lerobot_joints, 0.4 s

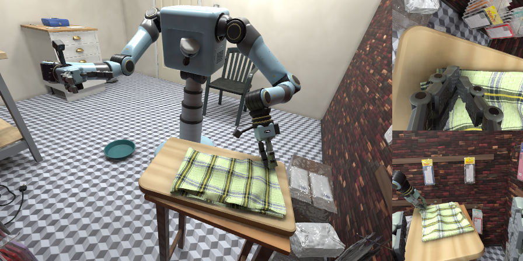R joints 58 -3 49 92 -87 101, 654 20 981, 0 100 9, 100 0 -1, 104. L joints 2 54 110 21 -87 134, 445 565 749, 31 48 -82, 79 35 50, 0. Torso joints 316. Camera 996 544 1174, -75 -38 -54, -49 87 7
{"right_j1.pos": 58.2, "right_j2.pos": -3.3, "right_j3.pos": 49.4, "right_j4.pos": 92.3, "right_j5.pos": -86.8, "right_j6.pos": 101.4, "right_grip.pos": 100, "left_j1.pos": 1.7, "left_j2.pos": 54.4, "left_j3.pos": 110.3, "left_j4.pos": 21.4, "left_j5.pos": -86.8, "left_j6.pos": 133.9, "left_grip.pos": 0, "t1.pos": 315.9}

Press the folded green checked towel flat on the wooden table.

{"right_j1.pos": 58.2, "right_j2.pos": -3.3, "right_j3.pos": 49.5, "right_j4.pos": 92.3, "right_j5.pos": -86.8, "right_j6.pos": 101.5, "right_grip.pos": 100, "left_j1.pos": 1.2, "left_j2.pos": 54.3, "left_j3.pos": 112.1, "left_j4.pos": 21.2, "left_j5.pos": -88.2, "left_j6.pos": 134.8, "left_grip.pos": 0, "t1.pos": 315.8}
